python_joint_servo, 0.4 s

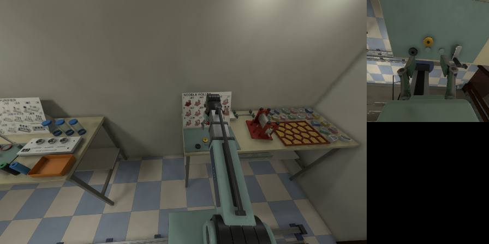R joints 5 100 66 66 0 -99 168, 632 -47 158, 0 0 -100, 13 -99 0, 58. Torso joints 605. Base. Camera 37 165 791, 72 -5 -69, -6 -100 0
arm.servo_j([0.079, 1.739, 0.066, 0.066, -0.002, -1.736, 2.927])
arm.gripper.move(0.058)
torso.move(0.605)
base.move(0.000, 0.000, 0.000)

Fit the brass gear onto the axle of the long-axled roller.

arm.servo_j([0.083, 1.596, 0.061, 0.061, -0.002, -1.592, 2.924])
